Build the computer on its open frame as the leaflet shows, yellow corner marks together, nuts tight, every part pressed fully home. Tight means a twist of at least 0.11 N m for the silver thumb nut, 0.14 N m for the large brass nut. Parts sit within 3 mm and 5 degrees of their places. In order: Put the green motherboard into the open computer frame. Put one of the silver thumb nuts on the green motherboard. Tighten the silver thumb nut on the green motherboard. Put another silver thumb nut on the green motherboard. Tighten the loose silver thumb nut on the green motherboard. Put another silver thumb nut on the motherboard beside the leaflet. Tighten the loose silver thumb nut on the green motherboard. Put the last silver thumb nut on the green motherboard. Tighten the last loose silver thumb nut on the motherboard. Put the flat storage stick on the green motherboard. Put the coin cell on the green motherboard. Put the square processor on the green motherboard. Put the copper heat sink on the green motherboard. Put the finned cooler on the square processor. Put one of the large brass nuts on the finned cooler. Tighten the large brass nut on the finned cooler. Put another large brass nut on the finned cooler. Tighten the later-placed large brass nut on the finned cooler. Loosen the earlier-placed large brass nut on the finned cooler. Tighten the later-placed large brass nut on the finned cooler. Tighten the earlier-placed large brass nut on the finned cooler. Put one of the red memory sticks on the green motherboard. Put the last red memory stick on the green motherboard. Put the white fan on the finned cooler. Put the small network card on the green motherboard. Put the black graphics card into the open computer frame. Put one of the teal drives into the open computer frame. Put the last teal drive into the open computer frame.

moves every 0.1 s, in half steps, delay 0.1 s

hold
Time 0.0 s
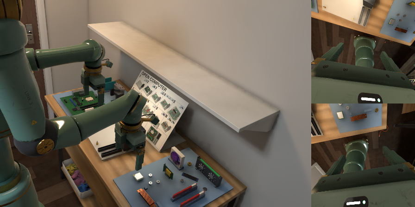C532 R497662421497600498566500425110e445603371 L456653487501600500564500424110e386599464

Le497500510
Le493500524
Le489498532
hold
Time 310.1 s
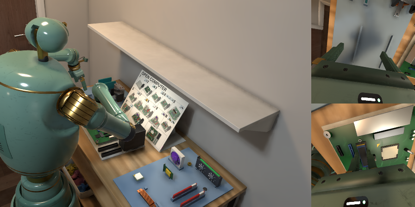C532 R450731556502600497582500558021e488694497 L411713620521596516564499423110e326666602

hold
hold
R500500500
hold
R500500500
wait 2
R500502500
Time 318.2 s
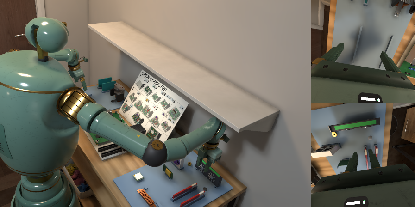C532 R578709463496600498567501426032e518654422 L411713620521596516564499423110e326666602

R530550484499516498500
R526554485499514498500
R518566491
R506572500
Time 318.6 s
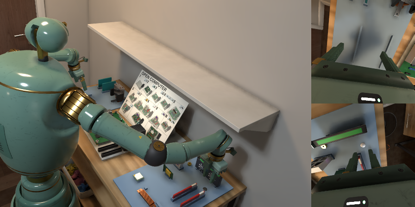C532 R585721458496600499558501418032e519660429 L411713620521596516564499423110e326666602

R501548502
R499516503499500498500
hold
hold
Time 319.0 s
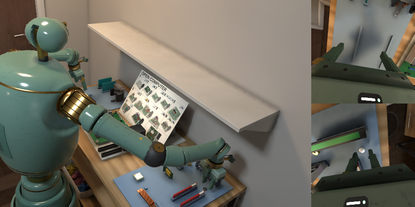C532 R585729458497600498558500418032e519664432 L411713620521596516564499423110e326666602

hold
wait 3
R501498502
hold
hold
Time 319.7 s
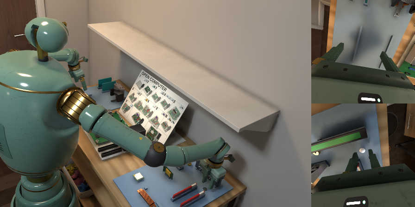C532 R586729459497600498558500418032e519664432 L411713620521596516564499423110e326666602

hold
R498502501
R496506501500500500503
R496510501
R496514500500500500497
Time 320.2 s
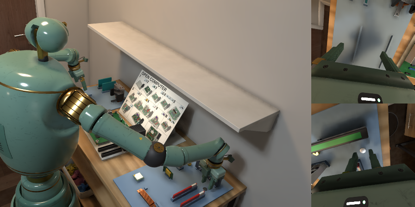C532 R585730459497600498558500418035e519665432 L411713620521596516564499423110e326666602

R496514500
R496514501
R496516501
R498516501
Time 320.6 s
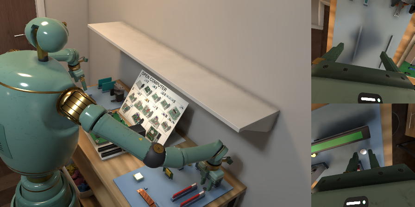C532 R584734459497600498558500418030e518666432 L411713620521596516564499423110e326666602

R500508500
hold
hold
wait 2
R499502498
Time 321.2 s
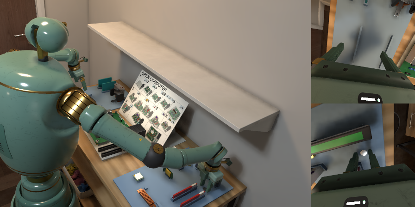C532 R584735459497600498558500418030e518667433 L411713620521596516564499423110e326666602

R501506497
R501506497
R499504498
hold
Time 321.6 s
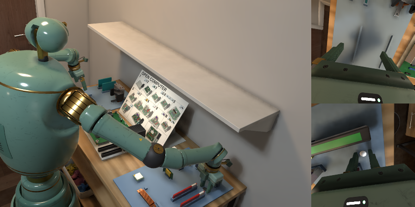C532 R585736459497600498558500418030e518667434 L411713620521597516564499423110e326666602

R500500500
hold
hold
hold
R499498498500500500495
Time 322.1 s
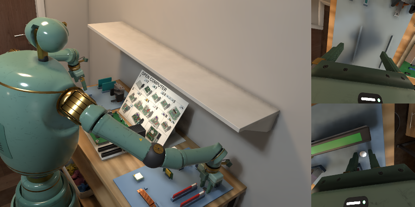C532 R585737459497600498558500418030e518667434 L411713620521597516564499423110e326666602

hold
hold
R500500500500500500495
hold
